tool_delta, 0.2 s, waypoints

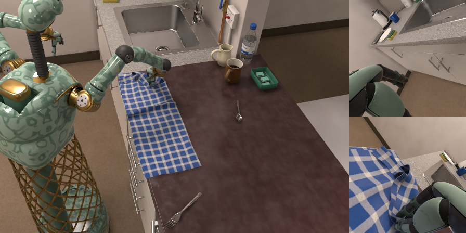R -47 1157 1328, -1 100 1, -48 -1 88, 0, tips 12 30 105, 18 42 105, 3 43 106. L -492 1067 1446, 0 100 0, -15 0 -99, 81, tips 13 10 103, 18 -89 104, 3 -89 105. Camera 1173, 4 72 69, 100 -5 0

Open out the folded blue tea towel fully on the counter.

R498499502500500500499t506541475i496474484m501484490 L501500500500500501500
